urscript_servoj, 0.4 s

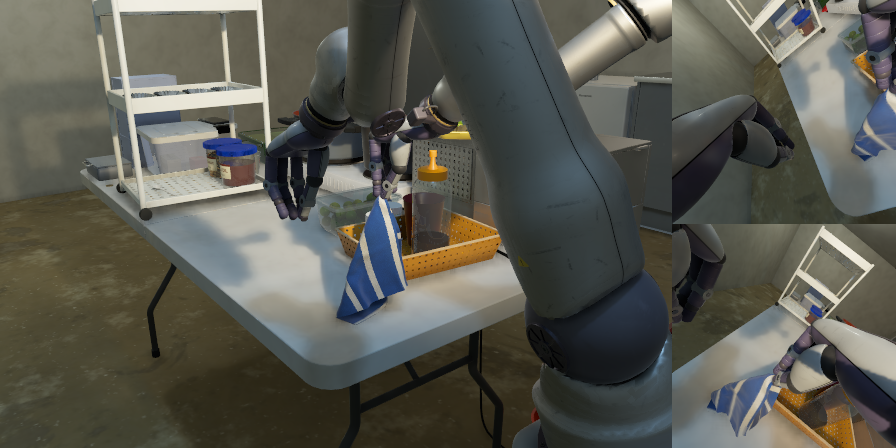R joints -45 50 95 -96 21 101, 536 244 223, 15 16 -97, 88 43 21, 0, tips 17 42 138, 23 55 138, 6 53 138, -12 53 134. L joints 11 5 133 -97 28 95, 461 394 224, 2 7 -100, -89 -46 -4, 0, tips 16 -46 137, 23 -57 138, 6 -56 137, -12 -56 134. Camera -368 519 481, 93 -20 -32, -22 -98 -3
servoj([-0.7801, 0.8719, 1.6631, -1.6709, 0.3652, 1.7636]) # right
rq_move(255) # right
set_thumb([0.017, 0.042, 0.138]) # right
set_index([0.023, 0.055, 0.138]) # right
set_middle([0.006, 0.053, 0.138]) # right
set_ring([-0.012, 0.053, 0.134]) # right
servoj([0.1850, 0.0797, 2.3142, -1.6911, 0.4838, 1.6595]) # left
rq_move(255) # left
set_thumb([0.016, -0.046, 0.137]) # left
set_index([0.023, -0.057, 0.138]) # left
set_middle([0.006, -0.056, 0.137]) # left
set_ring([-0.012, -0.056, 0.134]) # left

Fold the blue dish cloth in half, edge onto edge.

set_thumb([0.020, 0.072, 0.125]) # right
set_index([0.021, 0.037, 0.130]) # right
set_middle([0.005, 0.044, 0.134]) # right
set_ring([-0.012, 0.054, 0.134]) # right
set_thumb([0.016, -0.049, 0.136]) # left
set_index([0.023, -0.055, 0.137]) # left
set_middle([0.005, -0.055, 0.137]) # left
